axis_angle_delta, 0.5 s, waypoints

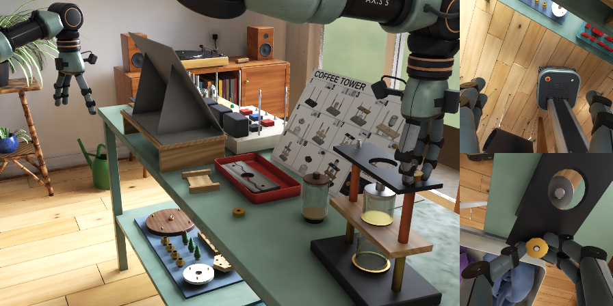R 383 -684 243, 0 0 -100, 100 -6 0, 19, tips 0 -20 145, 12 17 146, -12 15 147. L 389 238 193, 0 0 -100, 0 -100 0, 126, tips 0 75 145, 12 -74 147, -12 -74 147. Base. Camera -304 -889 525, 72 60 -36, 64 -77 0

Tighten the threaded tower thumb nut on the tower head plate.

right position: 0.1 0.2 0.0; rotation: 0.00 0.00 -1.00 62.3; gripper: 0.5; thumb: 0.0 2.0 -0.9; index: 0.0 -1.4 -0.5; middle: 0.0 -1.6 -0.6
left position: 0.0 0.0 0.0
base: 0.0 0.0 0.0
